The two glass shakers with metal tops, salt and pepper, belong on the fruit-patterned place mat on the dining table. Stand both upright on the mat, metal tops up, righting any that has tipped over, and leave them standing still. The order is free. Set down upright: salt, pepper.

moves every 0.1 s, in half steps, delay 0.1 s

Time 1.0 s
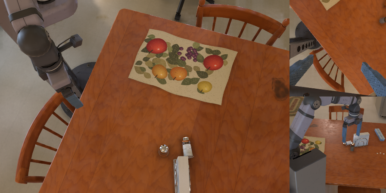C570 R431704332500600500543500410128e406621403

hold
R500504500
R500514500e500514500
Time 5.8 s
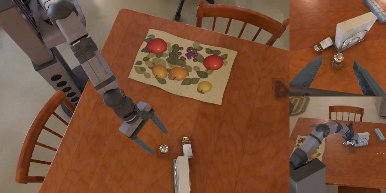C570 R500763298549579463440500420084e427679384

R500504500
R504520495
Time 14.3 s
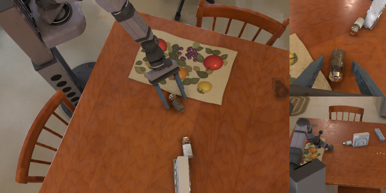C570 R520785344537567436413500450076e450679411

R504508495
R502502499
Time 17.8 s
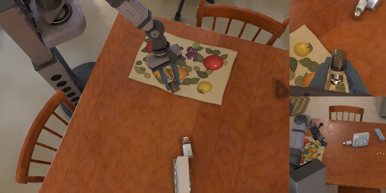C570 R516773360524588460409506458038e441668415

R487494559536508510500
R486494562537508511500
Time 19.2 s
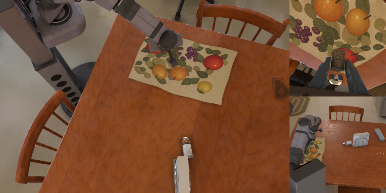C570 R507772409497588547401506484038e448678408

R493518543530506509500
R494522531524506508500
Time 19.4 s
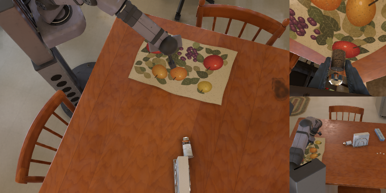C570 R506773415495581558401503487038e450682406

R495524518519504507500
R498526508512502504500
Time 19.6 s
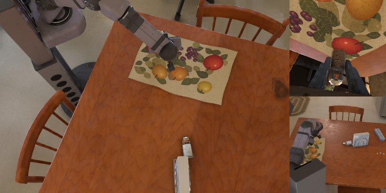C570 R505776418494575566401501489038e451686405

R501528504507502503500
R501522502503502501500
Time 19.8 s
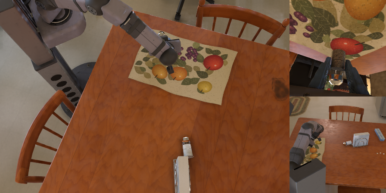C570 R505778419493572570400500490038e453690403

R500516500
R499508498
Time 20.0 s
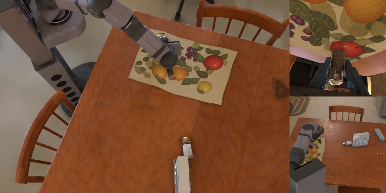C570 R505781420493571571400500491038e453692402

hold
hold
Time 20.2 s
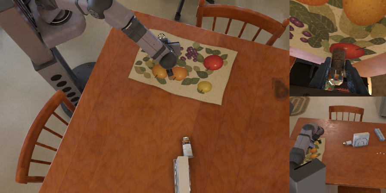C570 R505782420494571571400500491038e453693402

R500500500
R500500500500500500540
R500500500500500500540
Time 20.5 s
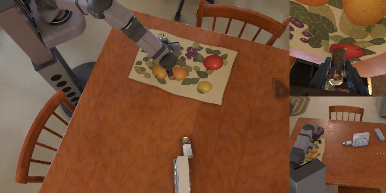C570 R505782419494571570400500491038e453693402

R500500500500500500534
hold
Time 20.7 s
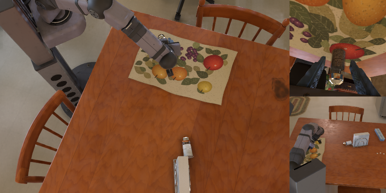C570 R505782420494571570400500491079e453693402

hold
hold
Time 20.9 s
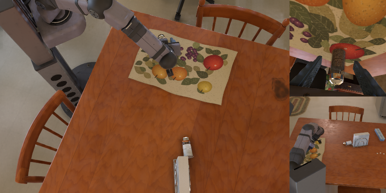C570 R505782420494571570400500491084e453693402

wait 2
R501480490
R502458477
R505444461492498498500
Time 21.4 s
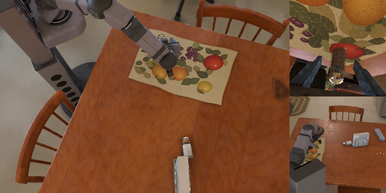C570 R505781419493571570400500491084e453692402

R506444448484498498500
R507458435475498495500
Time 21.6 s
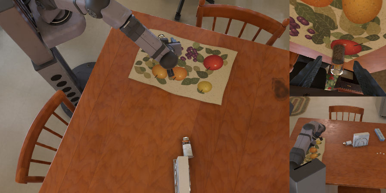C570 R506775415494572569400500490084e452690402

R507478425468496492500
R511490420464496493500
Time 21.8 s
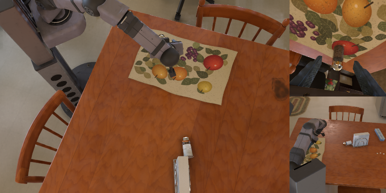C570 R507770407494579562401501490084e450687401

R513496419462496494500
R513498419463496491500
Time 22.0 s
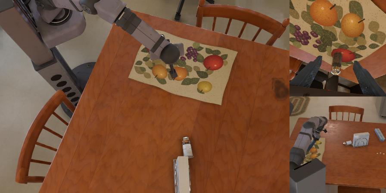C570 R508768399496586551401502488084e449685402

R513500419463496491500
R513500416461498492500
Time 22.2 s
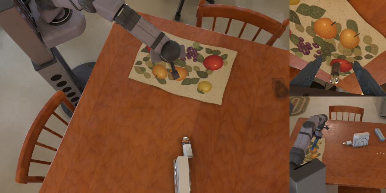C570 R509768390498592538401504486084e448683402

R513502416461498492500
R515502418462496494500
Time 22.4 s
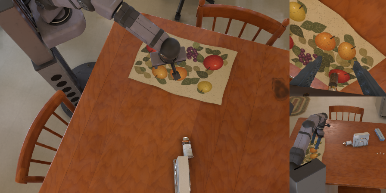C570 R511768380501597524401505485084e448682403

R513502419462496494500
R513502419463496491500
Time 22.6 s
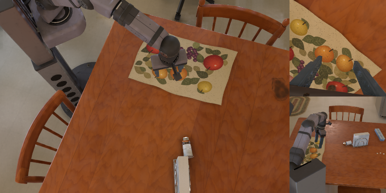C570 R512768371503599511402505483084e447681403

R513500416463496491500
R513500416461496492500
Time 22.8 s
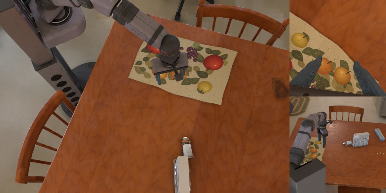C570 R514769362506600497402505480084e447680404

R515504418461496492492
R513504419461498492500
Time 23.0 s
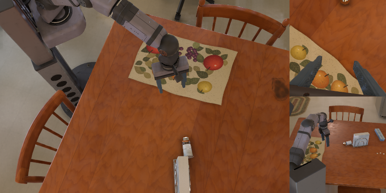C570 R515768353509598483403505478084e446679404

R513502419461498492500
R513502419461496492500
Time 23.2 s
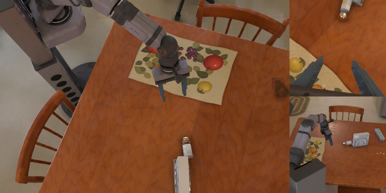C570 R517769344512594469403505476076e446679404

R513504419461496492500
R512504422464498493500
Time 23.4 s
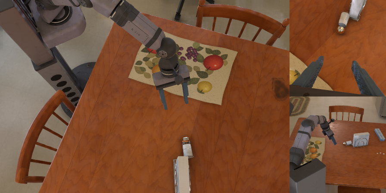C570 R518769335516588456404504474076e447680404

R511506427466498492500
R513508433467496493500
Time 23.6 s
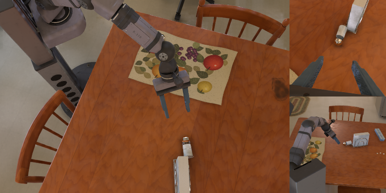C570 R520769326519581445404503472076e447682403

R512508439469498494500
R511510444471498493500
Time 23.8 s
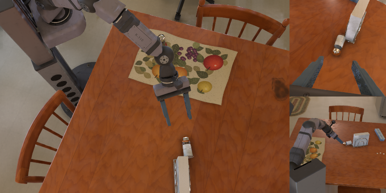C570 R521770319522573435404502470076e449684402

R508512451474498493500
R507512464481498496500
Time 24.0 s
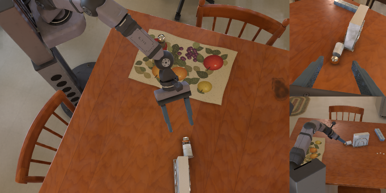C570 R523771312524565428405501469076e450688400

R505508475486500497500
R502504489
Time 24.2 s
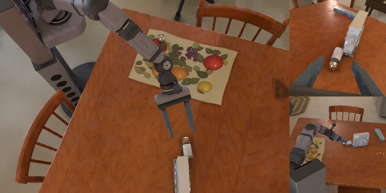C570 R524772308526560424405500468076e451691399

R501502497
hold
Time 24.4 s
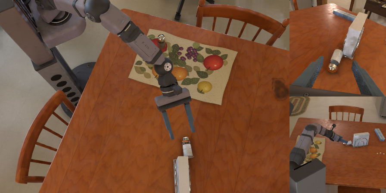C570 R524773307526557422405500469076e451693399

hold
R505512489496500498500
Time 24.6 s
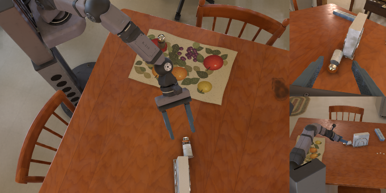C570 R524773307526557422405500469076e451693399

R512524478491502497500
R516536467488504496500
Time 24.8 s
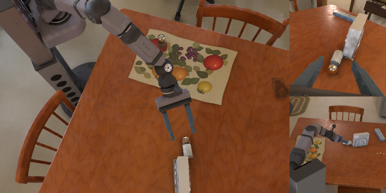C570 R525774305526555421405500469076e452694398

R520540462485504496500
R514536464
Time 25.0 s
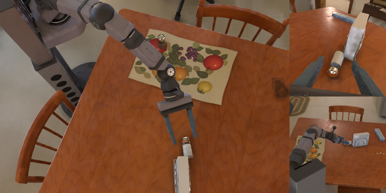C570 R527779301525551418404500471076e454701397

R510530469
R507520474
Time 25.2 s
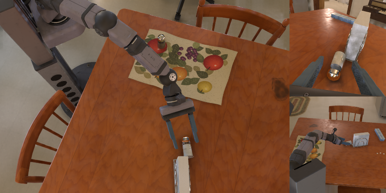C570 R528782298525549416404500472076e455710396

R505518482
R505512487
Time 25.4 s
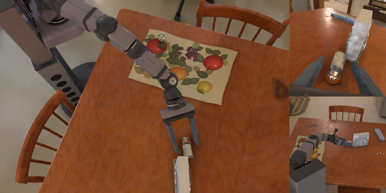C570 R529784295525549416404500471076e455716394

R503510491
R503508493
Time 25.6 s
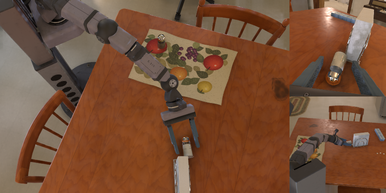C570 R529786294525548416404500471076e455720394

R503506493
R501504494
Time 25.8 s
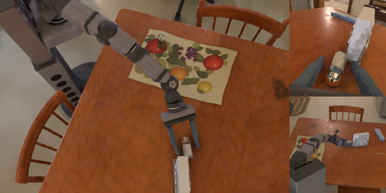C570 R530787293525549416404500471076e455722394

R501504497
hold
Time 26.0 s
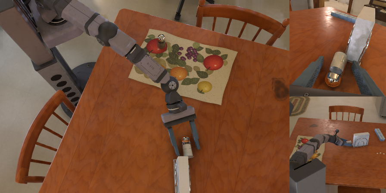C570 R530787293525548416404500471076e454724393

hold
R502498499500500500460
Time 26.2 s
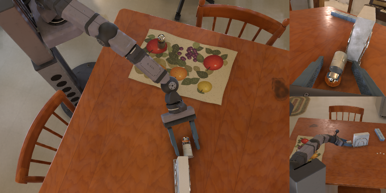C570 R530788293525548416404500471076e454725393

R502500499500500500460
R502502499500500500460
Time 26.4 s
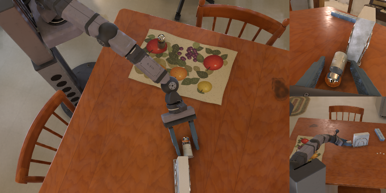C570 R530787292525548416404500471052e454725393

R500502500500500500480
hold
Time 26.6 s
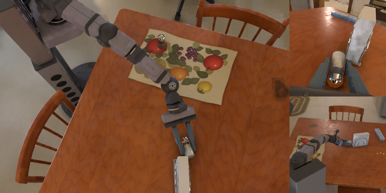C570 R530787292525548416404500471039e454726394

hold
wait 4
R499486503
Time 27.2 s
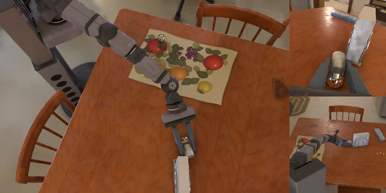C570 R530787292525548416404500471039e454725394

R499470503
R501452504
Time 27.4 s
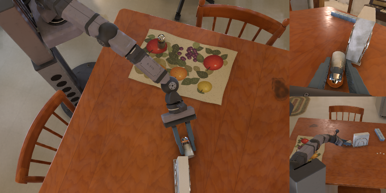C570 R530787293525549416404500471039e454724393

R499452506
R501456504
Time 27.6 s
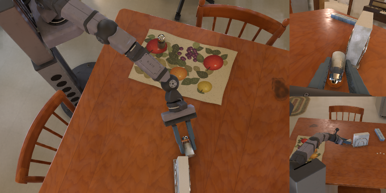C570 R530782293525548416404500471039e454718394

R499468503
R499482503
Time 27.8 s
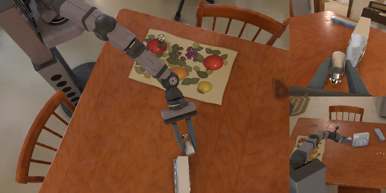C570 R530777294525548416404500471039e454713394

hold
hold
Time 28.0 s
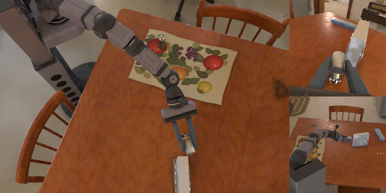C570 R530775294525549416404500471039e454711394

hold
R495496513506500501500
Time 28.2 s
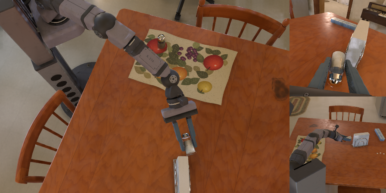C570 R530775294525549416404500471039e454711394

R488492532514500503500
R482488553524502503500
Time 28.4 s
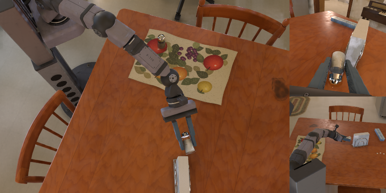C570 R529775296525551418404500471039e454709394

R478490568532504508500
R475492577534502508500
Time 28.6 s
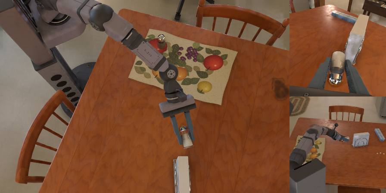C570 R527773302524559423404502472039e453702396

R474496583536502507500
R472498584539502508500
